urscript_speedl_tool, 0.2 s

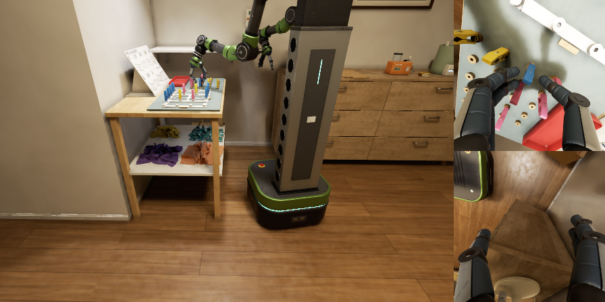R 307 321 1967, 6 100 3, -50 0 86, 126, tips 0 -75 146, 12 74 147, -12 74 147. L -187 360 1665, 10 99 4, -92 11 -37, 31, tips 0 24 145, 12 -24 147, -12 -23 146. Base. Camera 1188, 0 48 88, 100 0 0

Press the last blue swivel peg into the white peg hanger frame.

speedl(in_tool([0.000, 0.000, 0.000, 0.00, 0.00, 0.00]), a=5) # right
rq_move(0) # right
set_thumb([0.000, 0.000, 0.000]) # right
set_index([0.000, 0.000, 0.000]) # right
set_middle([0.000, 0.000, 0.000]) # right
speedl(in_tool([0.003, -0.002, 0.002, 0.00, 0.00, 0.00]), a=5) # left
rq_move(192) # left
set_thumb([0.000, 0.000, 0.000]) # left
set_index([0.000, 0.000, 0.000]) # left
set_middle([0.000, 0.000, 0.000]) # left
set_base([0.000, 0.000, 0.00])
